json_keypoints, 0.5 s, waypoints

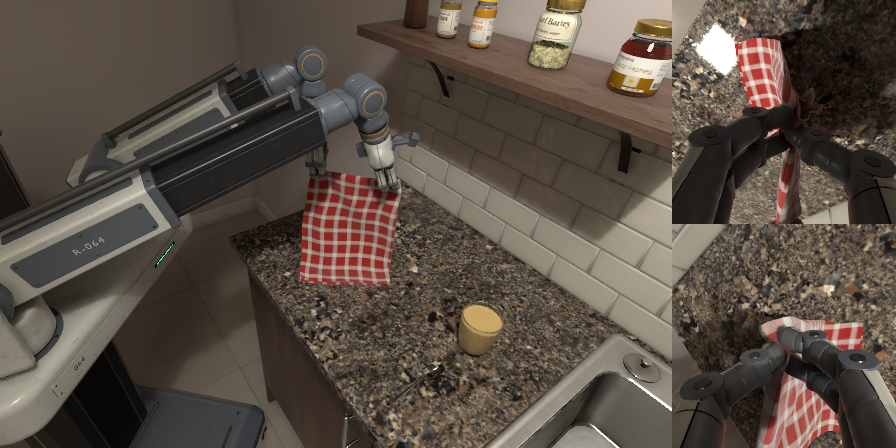R 629 323 248, 26 31 -91, 18 -95 -27, 0, tips 0 -8 146, 12 4 148, -12 6 146. L 464 332 247, 10 -10 -99, 5 99 -9, 0, tips 0 9 144, 12 -1 145, -12 -2 146. Camera 646 -485 744, -14 78 -61, 98 19 2
{"right": {"points": [597.1, 286.0, 357.3, 626.9, 332.8, 250.5, 630.5, 313.9, 245.1], "thumb": [0.0, -7.7, 146.2], "index": [11.5, 3.9, 147.5], "middle": [-11.5, 6.0, 146.4]}, "left": {"points": [451.5, 343.7, 366.2, 464.6, 341.9, 246.5, 463.6, 322.1, 248.3], "thumb": [0.0, 8.5, 143.7], "index": [11.5, -1.3, 145.1], "middle": [-11.5, -1.9, 145.6]}}

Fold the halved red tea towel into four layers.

{"right": {"points": [633.2, 221.3, 405.1, 671.3, 269.3, 301.3, 668.5, 250.4, 293.6], "thumb": [0.0, 10.9, 137.0], "index": [11.5, -10.7, 140.3], "middle": [-11.5, -6.5, 140.9]}, "left": {"points": [500.3, 322.2, 415.3, 520.4, 331.3, 296.9, 513.0, 312.7, 295.9], "thumb": [0.0, -20.3, 124.8], "index": [11.5, 19.4, 132.7], "middle": [-11.5, 21.8, 131.2]}}
